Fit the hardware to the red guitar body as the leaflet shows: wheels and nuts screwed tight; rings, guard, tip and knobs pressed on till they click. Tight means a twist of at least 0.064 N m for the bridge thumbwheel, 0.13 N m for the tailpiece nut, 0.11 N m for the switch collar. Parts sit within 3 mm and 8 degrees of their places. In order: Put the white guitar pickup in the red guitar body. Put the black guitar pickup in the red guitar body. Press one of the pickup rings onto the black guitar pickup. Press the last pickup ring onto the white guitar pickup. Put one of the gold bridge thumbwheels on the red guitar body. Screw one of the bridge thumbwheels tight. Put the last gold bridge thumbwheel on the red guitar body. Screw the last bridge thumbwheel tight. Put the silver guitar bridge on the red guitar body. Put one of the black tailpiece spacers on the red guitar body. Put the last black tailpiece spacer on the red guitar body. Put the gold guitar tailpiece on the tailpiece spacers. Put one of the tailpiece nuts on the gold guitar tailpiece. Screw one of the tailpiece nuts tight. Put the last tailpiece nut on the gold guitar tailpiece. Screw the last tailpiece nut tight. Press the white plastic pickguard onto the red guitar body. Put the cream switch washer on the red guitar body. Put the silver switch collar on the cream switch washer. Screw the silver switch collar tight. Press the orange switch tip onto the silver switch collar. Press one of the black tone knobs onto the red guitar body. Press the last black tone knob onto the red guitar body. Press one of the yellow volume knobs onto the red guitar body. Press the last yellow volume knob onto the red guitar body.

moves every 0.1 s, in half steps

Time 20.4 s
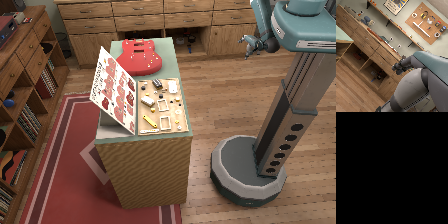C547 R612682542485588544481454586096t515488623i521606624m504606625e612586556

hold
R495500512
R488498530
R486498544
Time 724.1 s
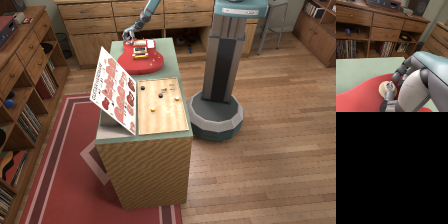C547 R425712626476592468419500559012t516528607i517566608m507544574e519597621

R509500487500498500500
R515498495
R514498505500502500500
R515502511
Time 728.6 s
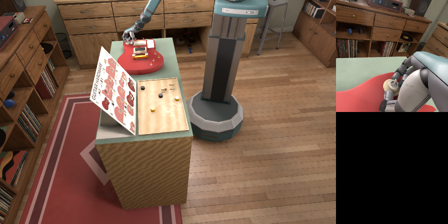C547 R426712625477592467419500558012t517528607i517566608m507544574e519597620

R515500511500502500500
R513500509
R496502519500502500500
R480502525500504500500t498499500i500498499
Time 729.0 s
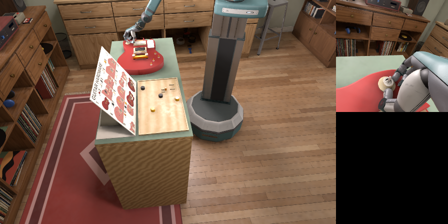C547 R427712627477592468420500560011t519529606i517566608m507544574e519596621

R482502511500502500500t498499500i500499500
R491500489500498503500
R489500482501496501500
R489500482t500501499
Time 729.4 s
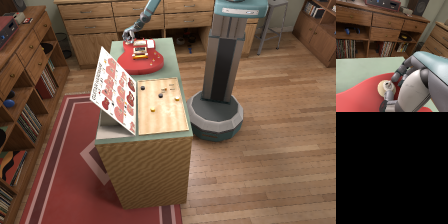C547 R425712627476592468420500560012t516527607i517565608m507544574e519598621

R499500483500498500500
R511500485t501501500
R514500497t501501500
R513500507t501500500
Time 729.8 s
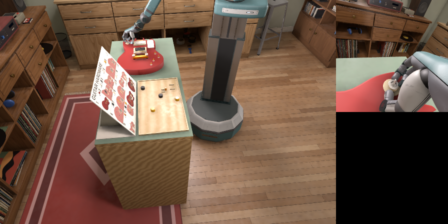C547 R426712625477592467419500558012t517528606i517566608m507544574e519597620

R515500511500502500500i500499499
R515500511
R499502518500502500500
R480502525500504500500
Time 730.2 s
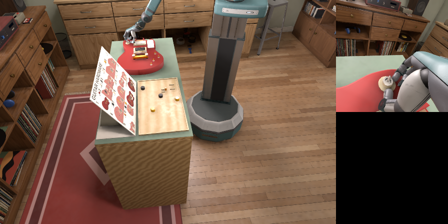C547 R427712627476592468420500560012t518528606i517566608m507544574e519596621

R479502511500502500500t498500501
R490500491500498500500
R491500481501496501500
R489502479t501501499
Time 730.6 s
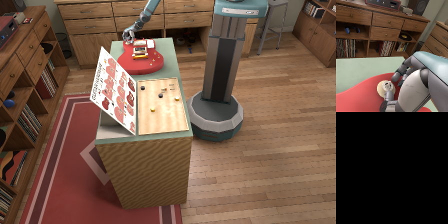C547 R425712627477592468419501559013t516527607i517566607m507544574e519598621

R499502483500498503500
R509500487t502501499
R514500497500500500500
R513500507
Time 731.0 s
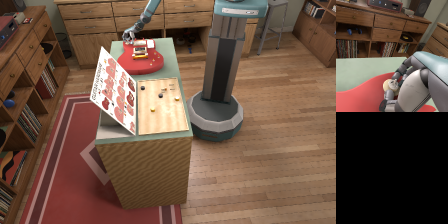C547 R425712625476591467419500559012t517528606i517566608m507544574e519597620

R506500517500502500500
R501500520500504500500t499500501
R498500514t498499501i500499500
hold
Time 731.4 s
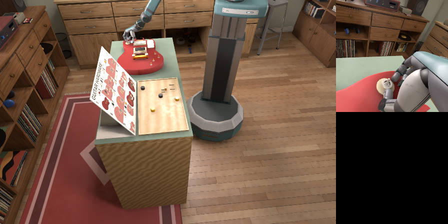C547 R426712628476592468420500560012t518528606i517566607m507544574e519597622

hold
hold
R495500509
R489500515500502500500
R493500502500500500500t498500500
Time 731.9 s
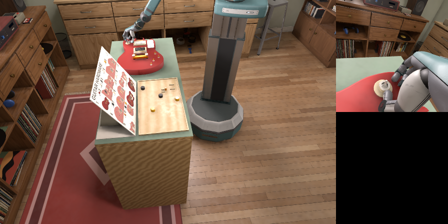C547 R425712629476592468420500561014t518526608i517566608m507544574e519598622

R494500486500498500500
R491502478500496500500t500502499
R489502479
R499500483501498501500
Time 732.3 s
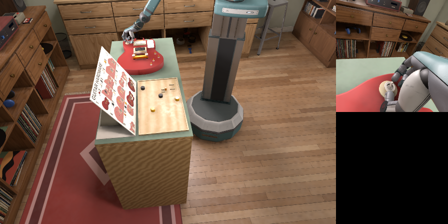C547 R425712627477592468419500559013t515527607i517566608m507544574e519598621

R511500485501498501500t502502499
R514500497
R513500507500502500500t501500500
R515500511
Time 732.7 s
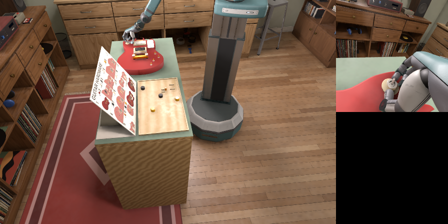C547 R426712625476592468419500559011t518529606i517567608m507544574e519596620

R513500509
R498502517500504500500
R480502525
R481502512
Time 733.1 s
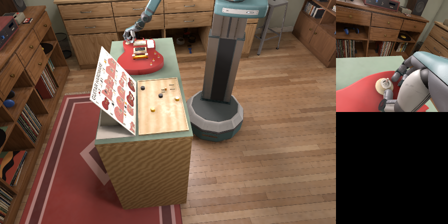C547 R427712628476592468420500560012t518528606i517566608m507544574e519597622

R490500491500498500500t499500500
R491500481500496500500
R491500481
R499500483
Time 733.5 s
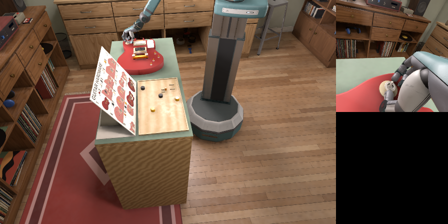C547 R424712626477592468419500559012t516527607i517566608m507544574e519598621

R509500487500498500500
R514500497
R514500505500500500500
R516500509500502500500
